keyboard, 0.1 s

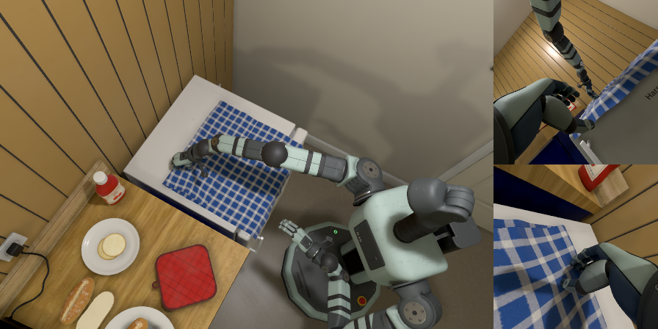R -193 1403 572, -2 100 4, -100 -2 1, 28, tips 12 20 104, 18 59 105, 4 60 105, -11 60 102. L 213 1395 332, -65 55 53, 43 84 -34, 50, tips 12 -8 104, 18 -71 105, 3 -71 105, -11 -71 102. Camera 1417, 4 92 39, 100 -5 0

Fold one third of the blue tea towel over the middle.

R> x2 middle 0 -1 -1 L> z8
